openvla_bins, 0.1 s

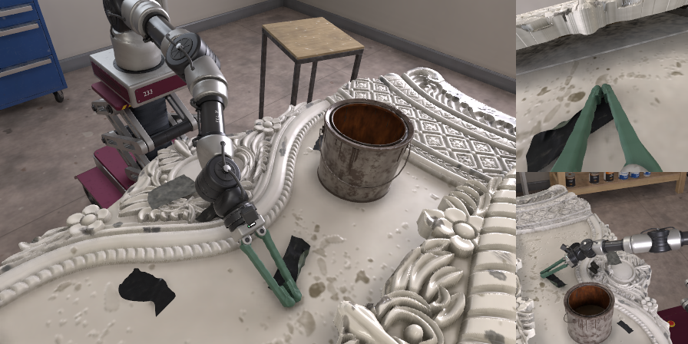R 59 230 691, 53 83 -18, -78 40 -49, 0. Camera 1370, 3 -74 -67

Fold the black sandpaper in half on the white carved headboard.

127 127 128 127 130 130 0
